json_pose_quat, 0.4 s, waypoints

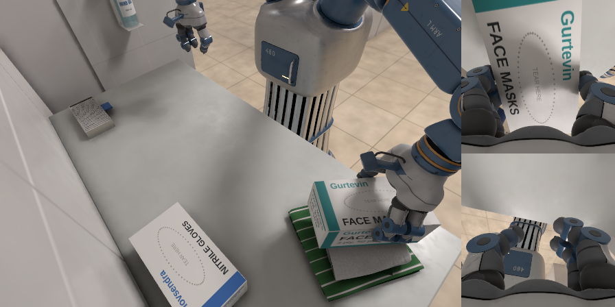R 470 -80 193, -1 7 -100, 14 -99 -7, 35, tips 0 -30 116, 15 28 118, -15 28 117. L 538 558 136, 20 -18 -96, -67 -74 0, 94, tips 0 58 116, 15 -60 118, -16 -58 118. Camera 855 579 537, -38 -54 -75, -76 64 -8
{"right": {"position": [0.470, -0.080, 0.193], "rotation": [0.034, -0.997, -0.068, 0.004], "gripper": 0.035, "thumb": [0.000, -0.030, 0.116], "index": [0.015, 0.028, 0.118], "middle": [-0.015, 0.028, 0.117]}, "left": {"position": [0.538, 0.558, 0.136], "rotation": [0.048, 0.925, -0.355, 0.128], "gripper": 0.094, "thumb": [0.000, 0.058, 0.116], "index": [0.015, -0.060, 0.118], "middle": [-0.016, -0.058, 0.118]}}

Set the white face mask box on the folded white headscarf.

{"right": {"position": [0.469, -0.080, 0.193], "gripper": 0.036, "middle": [-0.015, 0.029, 0.117]}, "left": {"position": [0.543, 0.564, 0.113], "rotation": [0.048, 0.923, -0.360, 0.128], "gripper": 0.079, "thumb": [0.000, 0.050, 0.117], "index": [0.015, -0.051, 0.119], "middle": [-0.016, -0.049, 0.119]}}
